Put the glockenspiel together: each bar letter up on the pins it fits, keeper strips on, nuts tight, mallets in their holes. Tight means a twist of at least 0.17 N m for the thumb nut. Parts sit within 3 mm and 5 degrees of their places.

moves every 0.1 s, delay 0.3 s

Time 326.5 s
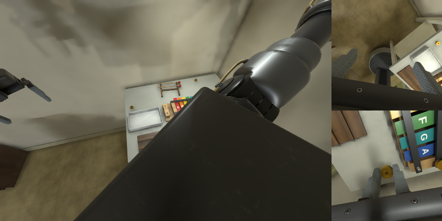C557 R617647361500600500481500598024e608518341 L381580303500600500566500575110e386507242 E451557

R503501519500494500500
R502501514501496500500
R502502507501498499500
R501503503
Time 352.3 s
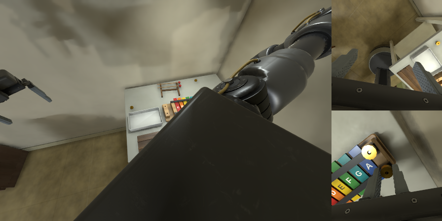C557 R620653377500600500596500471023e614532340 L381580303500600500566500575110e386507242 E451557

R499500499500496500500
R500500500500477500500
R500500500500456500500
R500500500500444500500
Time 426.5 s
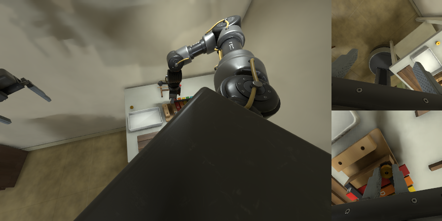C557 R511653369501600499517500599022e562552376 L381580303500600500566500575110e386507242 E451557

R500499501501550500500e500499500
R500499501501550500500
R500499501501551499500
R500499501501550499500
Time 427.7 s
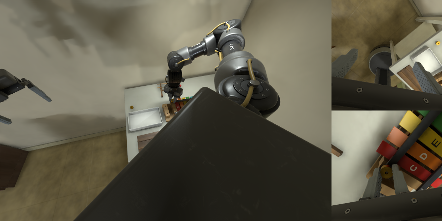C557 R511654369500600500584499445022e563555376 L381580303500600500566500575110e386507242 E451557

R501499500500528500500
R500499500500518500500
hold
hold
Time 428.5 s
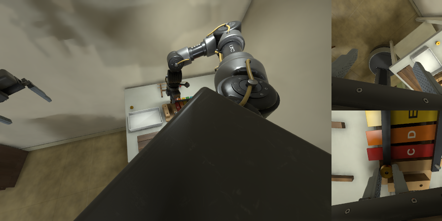C557 R511654369500600500538500408022e564556376 L381580303500600500566500575110e386507242 E451557

R501499500500514500500
R500499500500514499500
R500499501500513499500e498497501
R500499501500509500500e498496501
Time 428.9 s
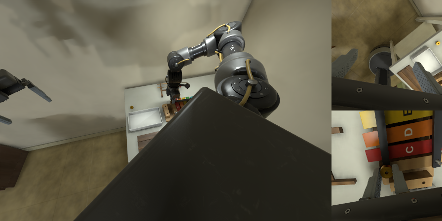C557 R511654369500600500526500404022e564556376 L381580303500600500566500575110e386507242 E451557

Re500498500
hold
hold
hold
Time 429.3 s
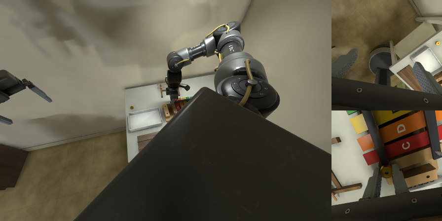C557 R511654369501600499510499400022e563556376 L381580303500600500566500575110e386507242 E451557

R500499500501506500500
R500499500501513500500
R500499500500517500500
R500499500500517500500
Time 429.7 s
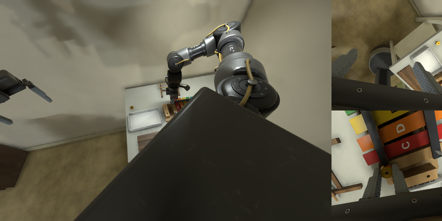C557 R511654369501600499509499400022e563556376 L381581303500600500566500575110e386507242 E451557

R500499500500517500500
R501499500500517500500
R501499500500517500500
R501499500500517500500
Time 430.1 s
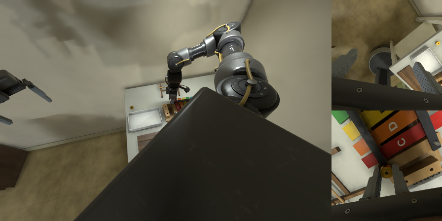C557 R511654369500600500488500401022e564556376 L381581303500600500566500575110e386507242 E451557

R501499500500517500500
R501499500500517500500
R501499500500518500500
R501499500501518500500
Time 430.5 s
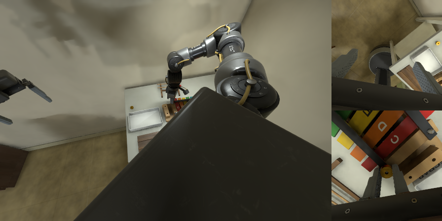C557 R511654369500600500465500406023e564557376 L381581303500600500566500575110e386507242 E451557

R500499500501518500500e498497501
R500499500500518500500
R500499500500518500500
R500499500500516500500
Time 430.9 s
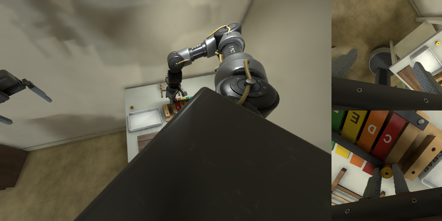C557 R511654369500600500445500417023e565557375 L381581303500600500566500575110e386507242 E451557

R500499500500510500500
hold
hold
R500499500500507499500
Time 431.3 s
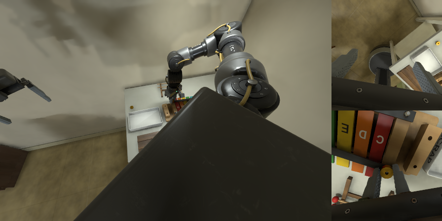C557 R511654369500600500427500432024e564556376 L381580303500600500566500575110e386507242 E451557

R500500500500512499500
R500500500500514500500
R500500500500514500500
R500499500500514500500
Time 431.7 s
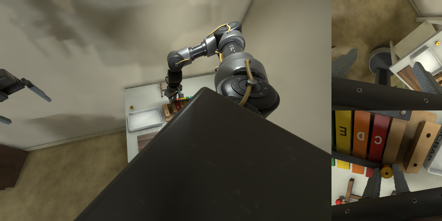C557 R511654369501600500422500437024e564556376 L381580303500600500566500575110e386507242 E451557

R500499500501513500500
R500499500501509500500
R500499500500503500500
hold
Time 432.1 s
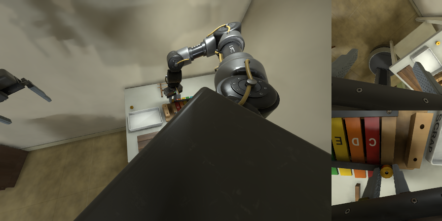C557 R511653369501600499411500453024e564556376 L381580303500600500566500575110e386507242 E451557

hold
hold
hold
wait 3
R500498500500500500514
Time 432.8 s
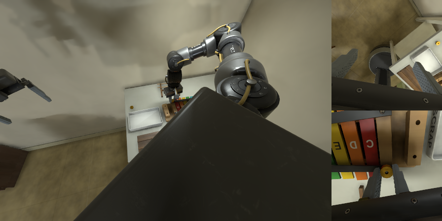C557 R511653369501600500408501461023e564557376 L381580303500600500566500575110e386507242 E451557

R500498500500500500508
hold
R500500499
hold
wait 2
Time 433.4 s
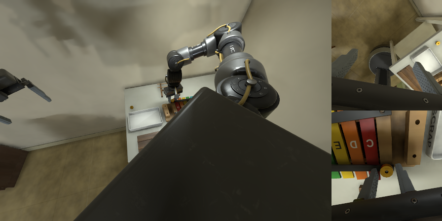C557 R511653369501600500408500461031e564556376 L381580303500600500566500575110e386507242 E451557

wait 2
R500496500
R499491500500500500506
R496485500
R492481499500498500500
R485482499500490500500
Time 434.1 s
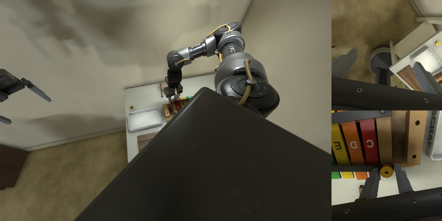C557 R511653369501600500408501461031e564556376 L381580303500600500566500575110e386507242 E451557

R478488500500482500500
R475495500500475500500e474495506
R475499500500471500500
R476500501500470500500
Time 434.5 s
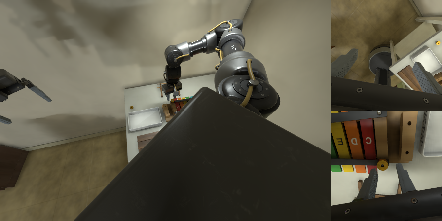C557 R508646369500600500410500456037e562554376 L381580303500600500566500575110e386507242 E451557

R477501501500470500500
R476501501500470500500
R475501500500470500500
R475501500500470500500
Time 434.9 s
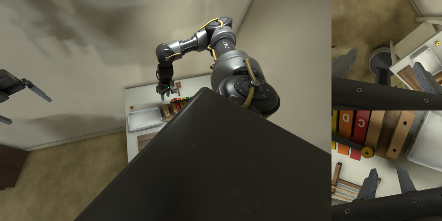C557 R498645369500600500434500425037e552553378 L381580303500600500566500575110e386507242 E451557

R475501500500470500500e474497501
R475501501500469500500
R475501501500470500500
R475501500500470500500
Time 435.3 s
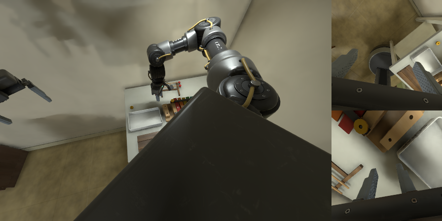C557 R488646370501600500472500404037e542554379 L381580303500600500566500575110e386507242 E451557

R475502498500470500500
R474504497500470500500
R473506497500470500500e472499495
R473507497500470500500e471499495 Le499499500
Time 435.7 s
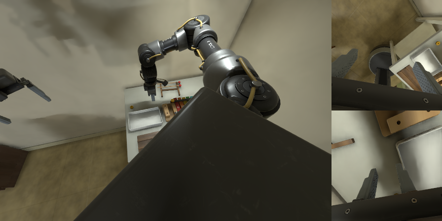C557 R477646370501600500515500401037e531552379 L381580303500600500566500575110e386507242 E451557

R473507497500470501500e471499494
R473508497500470501500
R472506498500470501500
R473508497500469500500
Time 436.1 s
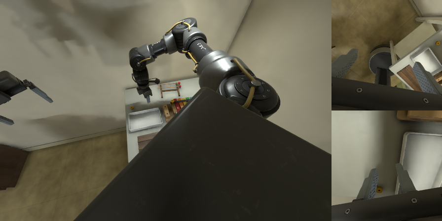C557 R467649369501600500551499414037e519554377 L381582303500600500566500575110e386508242 E451557

R472508497500469500500
R472508497500469500500
R473508496500471500500
R471512497500473501500
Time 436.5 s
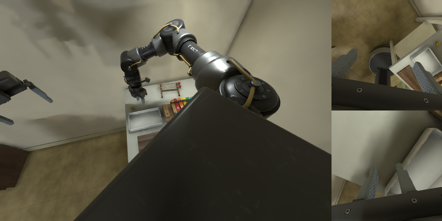C557 R455653368501600499585499448037e507555374 L381581303500600500566500575110e386508242 E451557

R470517498500477501500
R477522499501484500500
R486523500501492500500
R494519500
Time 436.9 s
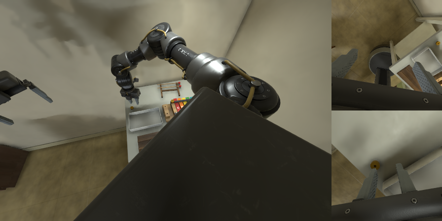C557 R443657366501600499599499488037e495556369 L381581303500600500566500575110e386508242 E451557

R499512500500499501500
R500505500
R501502500
hold
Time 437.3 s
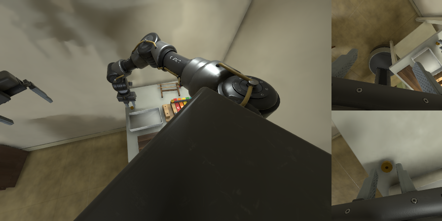C557 R436666366501600500600499503037e487562363 L381582303500600500566500575110e386508242 E451557

hold
hold
R500500500
R500502499
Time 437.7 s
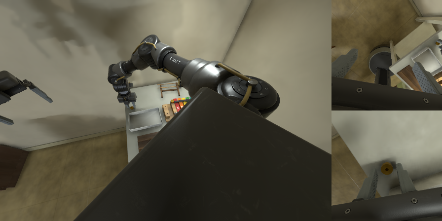C557 R436667366500600500600500504037e487563363 L381581303500600500566500575110e386508242 E451557

R500504499
R501506499
R501507499
R500507499
